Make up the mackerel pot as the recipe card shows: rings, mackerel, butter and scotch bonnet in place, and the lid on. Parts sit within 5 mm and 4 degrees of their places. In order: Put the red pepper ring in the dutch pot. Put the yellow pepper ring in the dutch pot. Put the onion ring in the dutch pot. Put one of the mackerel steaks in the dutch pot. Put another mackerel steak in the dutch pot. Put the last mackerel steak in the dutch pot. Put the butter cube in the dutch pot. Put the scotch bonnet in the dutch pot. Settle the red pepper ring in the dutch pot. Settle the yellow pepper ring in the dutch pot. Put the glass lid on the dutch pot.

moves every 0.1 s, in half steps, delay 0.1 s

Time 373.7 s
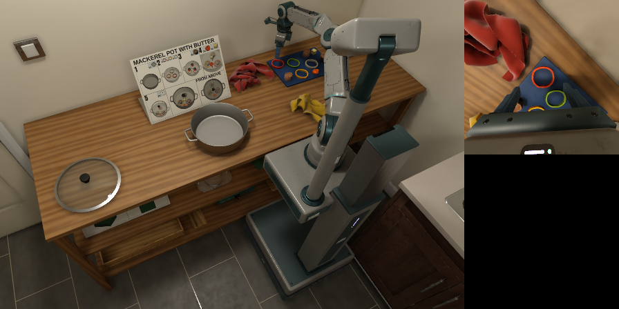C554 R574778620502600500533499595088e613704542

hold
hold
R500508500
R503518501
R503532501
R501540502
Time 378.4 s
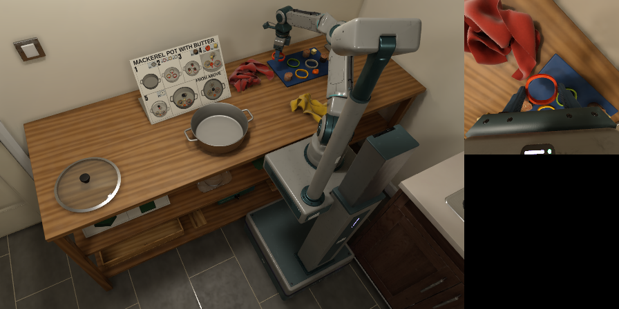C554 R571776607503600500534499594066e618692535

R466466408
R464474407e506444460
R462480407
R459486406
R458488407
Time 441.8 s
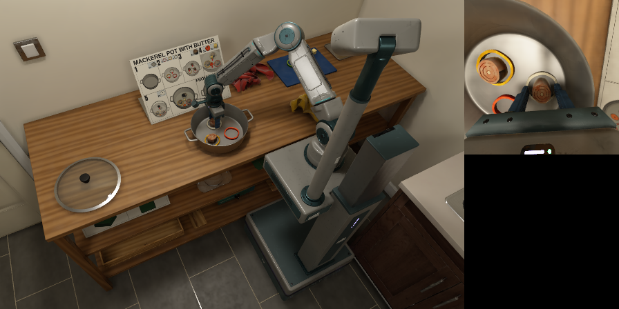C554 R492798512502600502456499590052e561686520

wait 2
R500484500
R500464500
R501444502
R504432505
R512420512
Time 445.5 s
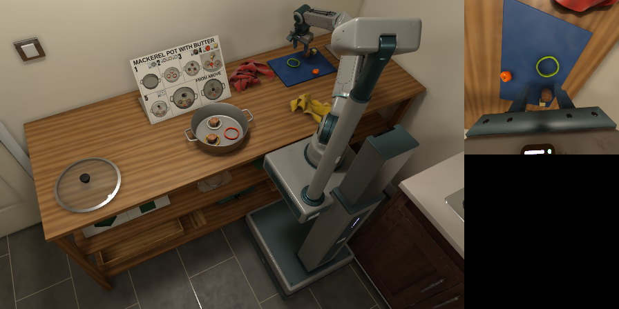C554 R602775622517596521425499566052e630693533

R555526582
R546530571502498499500
R534530555
R520526539
R512524525
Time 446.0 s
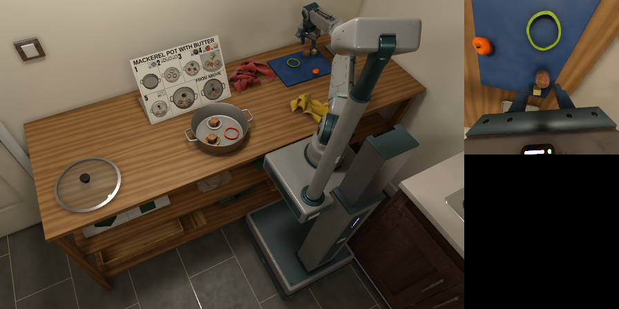C554 R615783640517596521424499565052e624714543

R506514513
hold
hold
hold
R502512499
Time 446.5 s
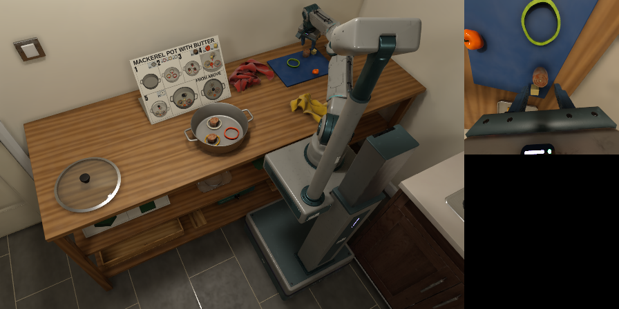C554 R616784642517596522424499565052e623717544

R504524498
R504538498
R500542500500498500500
R499538498e508522503
R497530499
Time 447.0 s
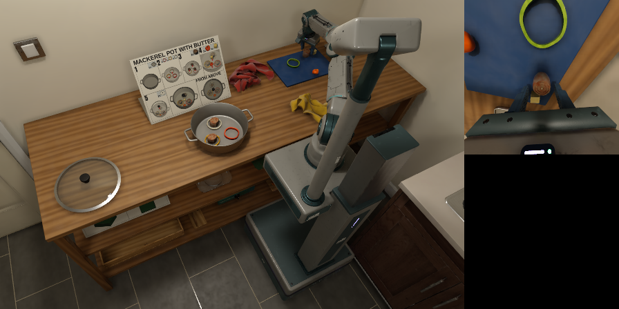C554 R617794642517596522423499564052e624721545

R500516500
hold
hold
hold
R500500500500500500497
R500500500500500500496
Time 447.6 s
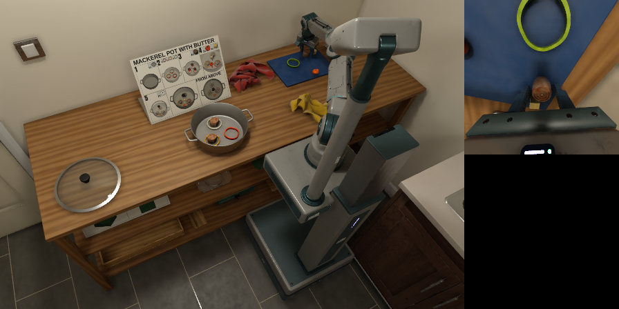C554 R617796642517596522423499564052e624722545

hold
R500498500500500500497
hold
R500500500500500500497
hold
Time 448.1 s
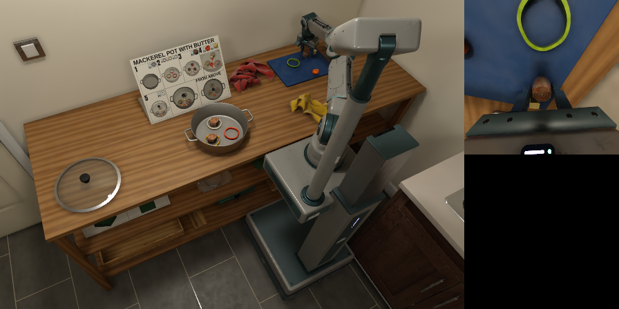C554 R617795642517596522423499564045e624722545

R499500498500500500497
hold
R500498500500500500497
hold
R500502500500500500497
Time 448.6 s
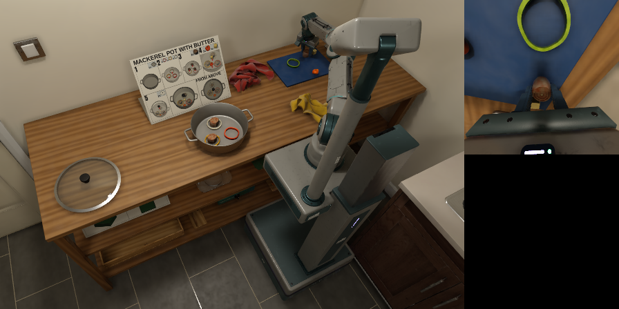C554 R617795642517596522423499564036e624722545

hold
R500500500
hold
hold
R501482497
R500462496
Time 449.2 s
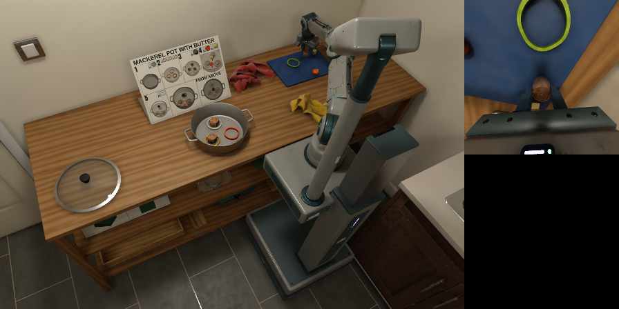C554 R617794641517596522423499564034e624721545

R499442487
R493432479
R484424461
R473424440500502500500
R463434424500504500500e528410456
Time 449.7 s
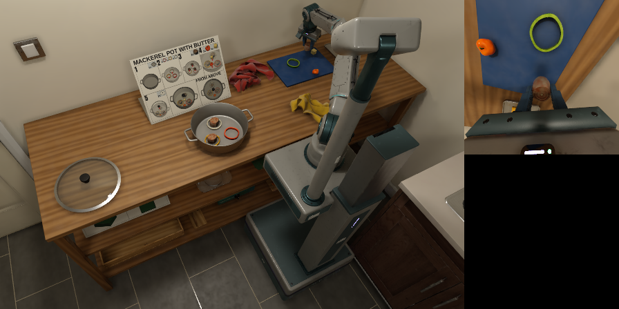C554 R613777633518596522424499565034e629703539

R454446420500506500500
R451460417498506501500
R448468416498508501500
R448474416498508501500
R445480418498508501500e491446462
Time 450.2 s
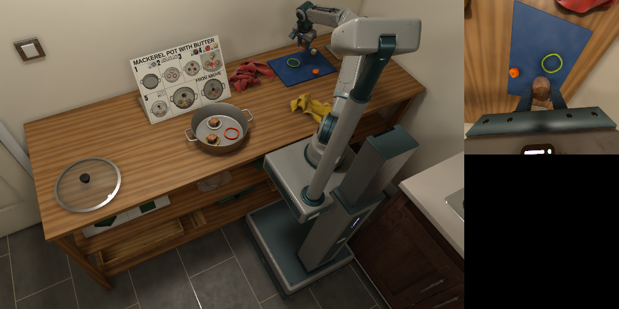C554 R600766611519596522428499569034e631683527

R440484413498508501500
R437488410498510501500
R437490410500510500500
R438492412500510500500e474460468
R440492411498510501500
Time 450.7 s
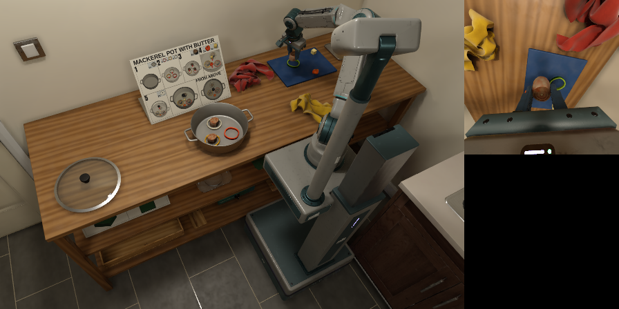C554 R586763590521596520433498574034e626672519

R438492412498510501500
R436492413498510501500
R436494413498510501500e467474476
R439494416499510498500
R441494415499510498500
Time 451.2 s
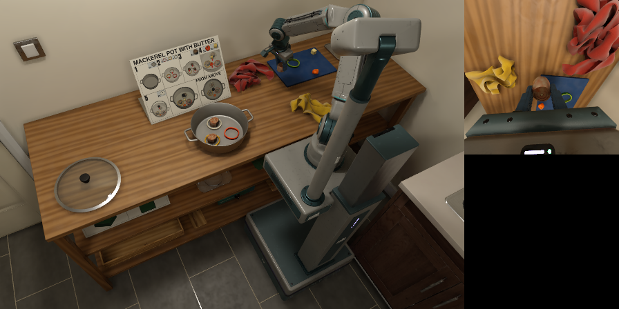C554 R569761567522596518441499580034e618663510

R436494413498510501500
R434496414498510501500e465486481
R435498415498510501500
R435498415500508500500
R435498415500508500500
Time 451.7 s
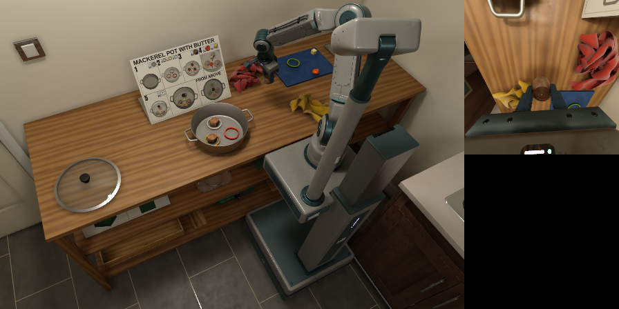C554 R550760542524596516449499586034e605657503

R435500420500508500500
R436504422498508501500e457504502
R435506420498506501500
R433508416498506501500
R430512415500504500500
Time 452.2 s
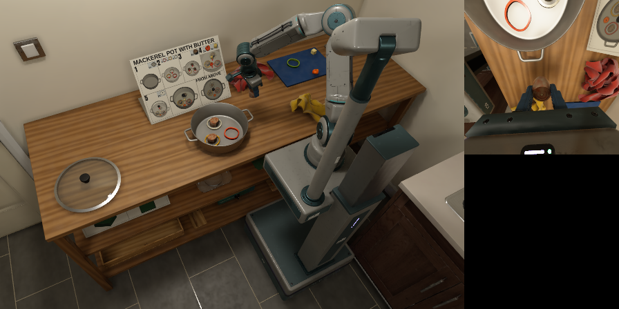C554 R532761520525596514455499589034e592658502

R433520421500504500500
R436528428e436528514
R445544437
R454564446
R469582461
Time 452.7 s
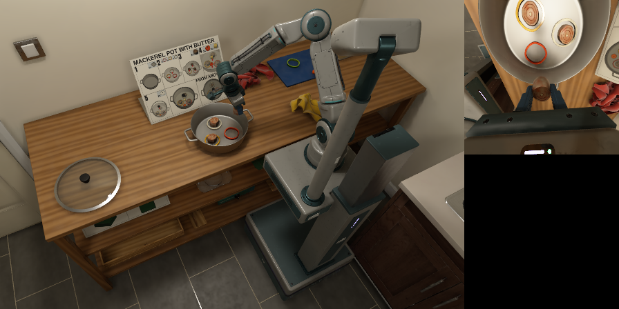C554 R516771502525596513456499590034e574665506

R482592480
R493586490
R498574495e464542523
R499556498
R498538501
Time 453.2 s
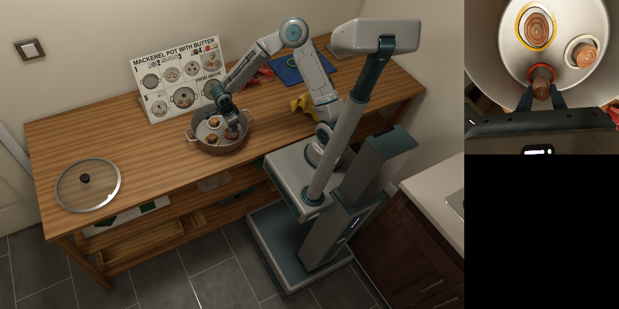C554 R513791499525596513456499590034e563675510

R498518501
hold
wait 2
R500500500
R499502498
R497504499
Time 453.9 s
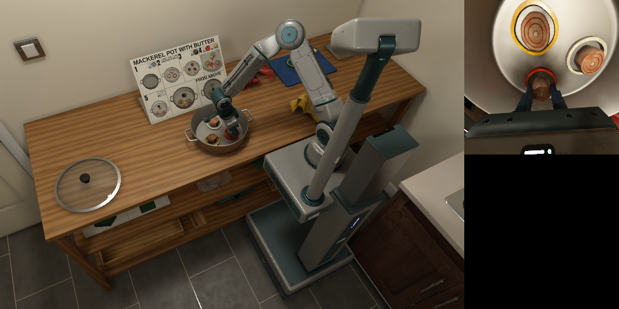C554 R513795499525596513456499590034e560678512

R497506499
R498506501
R498506501
R499504498
R499504498
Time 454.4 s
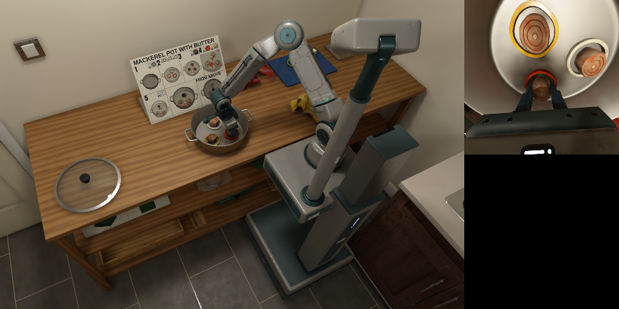C554 R512796499525596513456499590034e559679512

R500504500
R500504500
R500500500
hold
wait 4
R500500500500500500518
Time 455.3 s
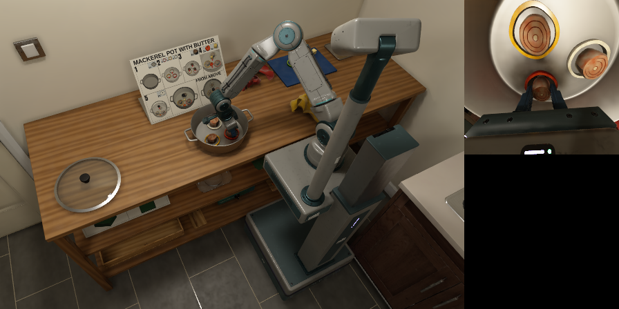C554 R512797499525596513456499590034e558680512

hold
hold
hold
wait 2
R500482500
R500462500
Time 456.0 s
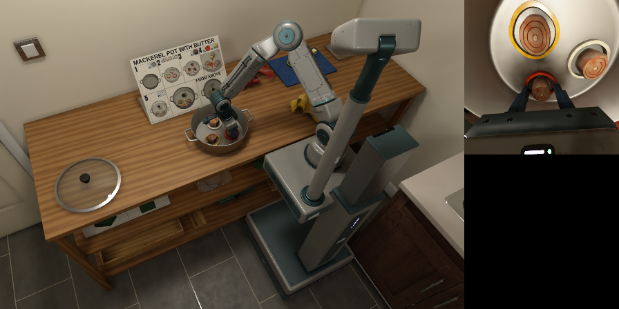C554 R512797498525596513456499590052e558680512

R502444499
R505434502
R513420514
R522412525e563452484
R540420543
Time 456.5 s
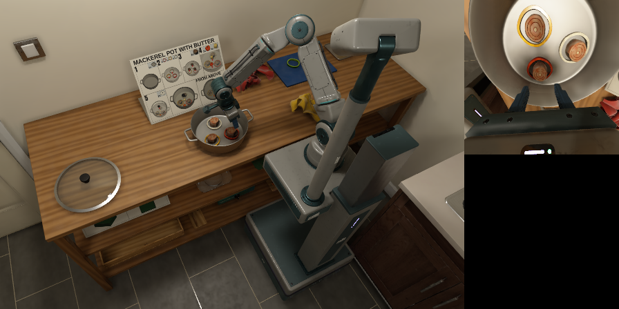C554 R515777501525596513456499590052e570668507

R553438559
R561458567499498498500
R566472571501496497497
R567484575501496497508e558482498
R568490577
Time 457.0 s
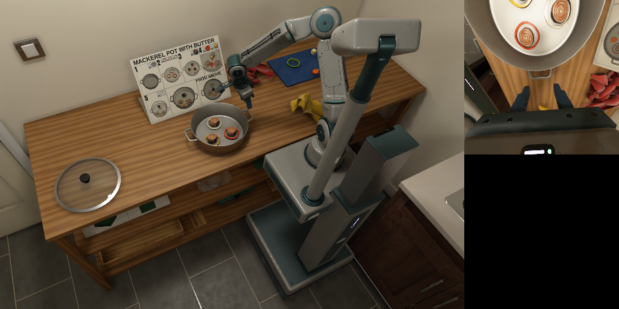C554 R531766519525596514454499589050e589659504

R571494578503496497497
R572496579e547494503
R570498580503496497497
R569502583503496497500
R566502582503494497497
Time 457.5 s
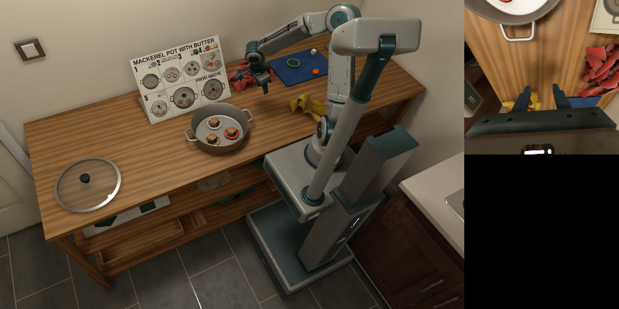C554 R548765538527595516451499587044e599658505

R565504580503494497500e538510516
R563506581503496497500
R562508584503496497500
R561508584503494497500
R562508584503494497500
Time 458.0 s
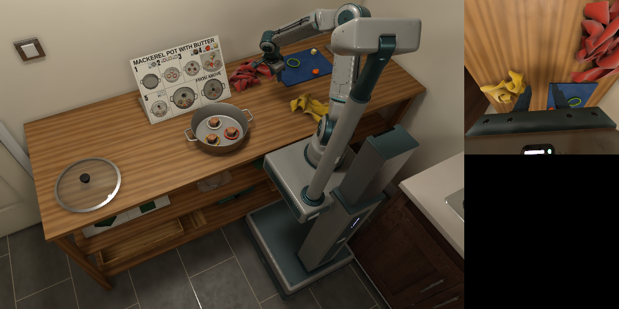C554 R567767562529594519447499585041e610662510

R562508584503494497500e531522525
R562508584505494496500
R561510584505494496500
R561510584503494497500
R561510584504494498500e531534530
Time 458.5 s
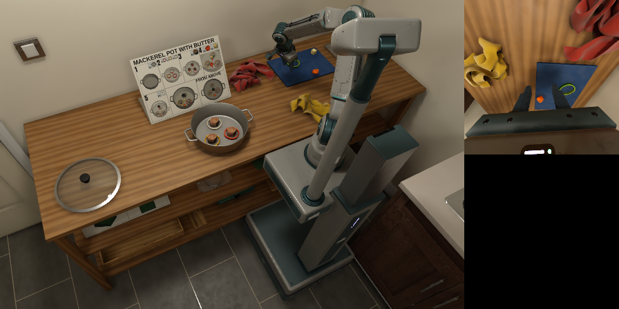C554 R582769582531592523443499582041e616667516

R562510584504496498500
R562512582503496497500
R559514581503494497500
R560516583503494497500
R561516586503496497500e520550535
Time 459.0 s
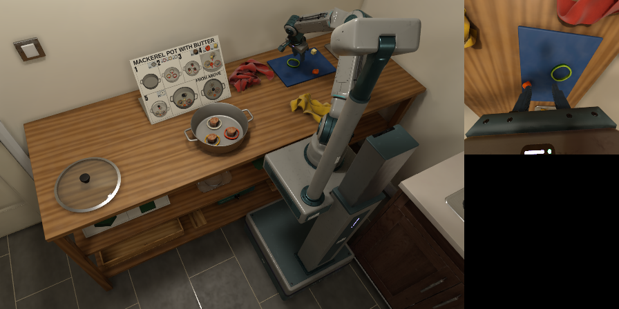C554 R600773606532591526438499579041e624679526

R559518585504496498500
R558520583504496498500
R556520584503496497500
R554524585
R552530584502498499500
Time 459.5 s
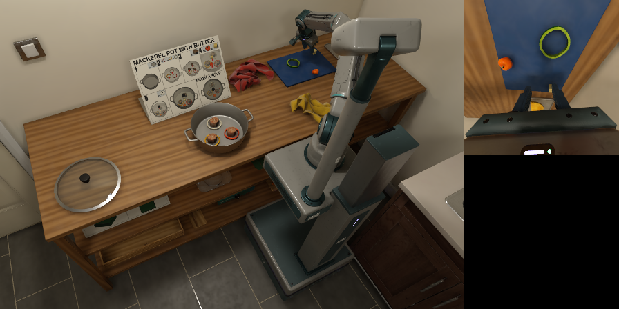C554 R616778629533590528436500577041e626696536

R550534580e496590539
R541534569
R530534557
R520528539
R513524523
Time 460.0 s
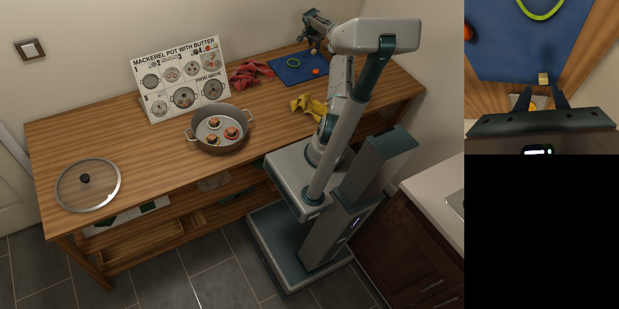C554 R627787645533590528436500577041e623717545

R506514513
hold
hold
hold
hold
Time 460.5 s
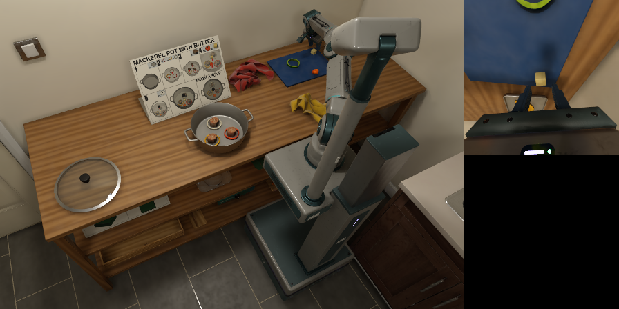C554 R628789647533590529436499577041e621720545

hold
R499506498
R499514498
R500522500
R500526500500502500500
R501524497
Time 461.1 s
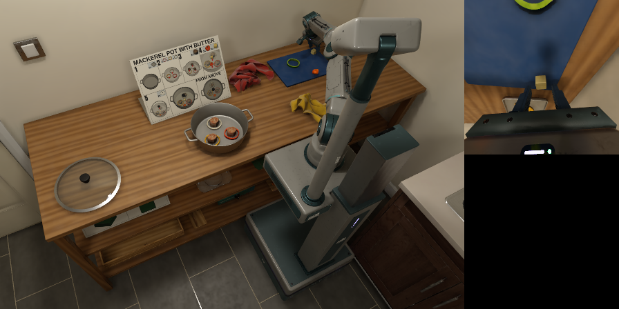C554 R628792647533590529436499577041e621722546

R501520497
hold
R500504500
hold
hold
R500500500500500500497
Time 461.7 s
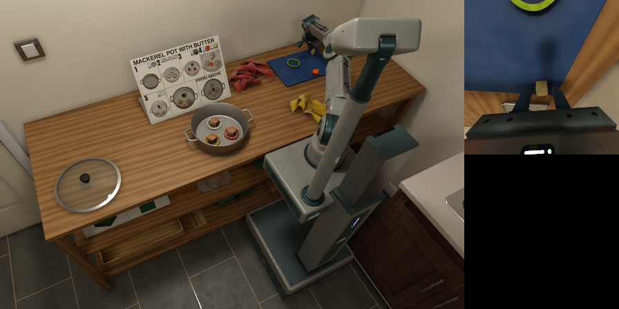C554 R628796647534590529436499577041e621724546

R500500500500500500496
hold
R500500500500500500497
hold
R499498498500500500497
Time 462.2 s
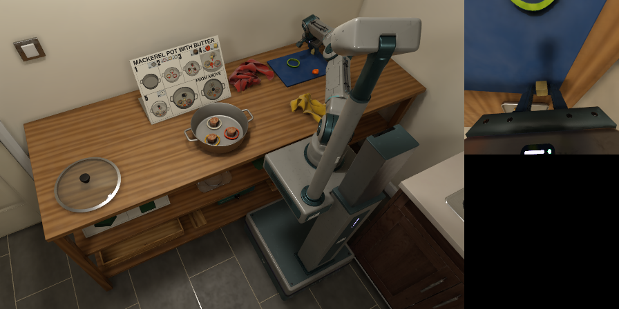C554 R628796647534590529436499577034e621724546

hold
R500500500500500500497
hold
R498500501500500500497
R500498500
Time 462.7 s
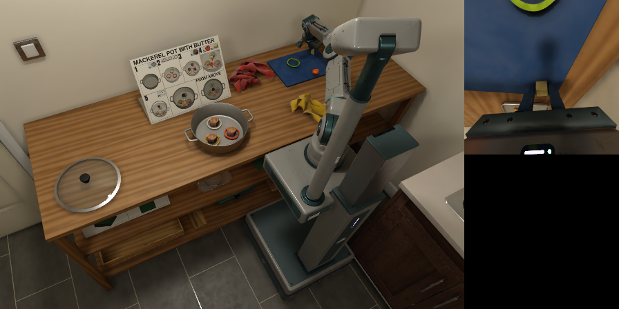C554 R628796647533590529436499577025e621724546

R500498500500500500497
hold
R500500500500500500497
hold
hold
R500500500500500500496
R500500500500500500509
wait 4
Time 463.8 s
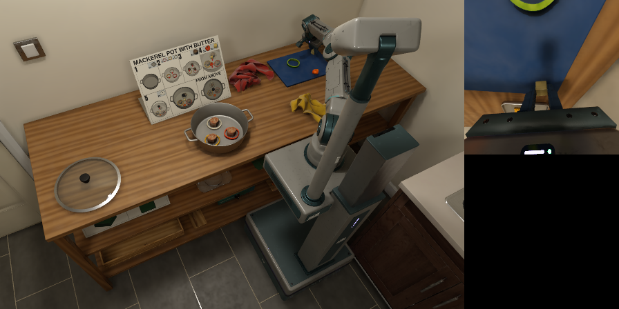C554 R628796647534590529436499577022e621724546

R501484497
R500468496
R498452490
R494446483
R488436470500502500500
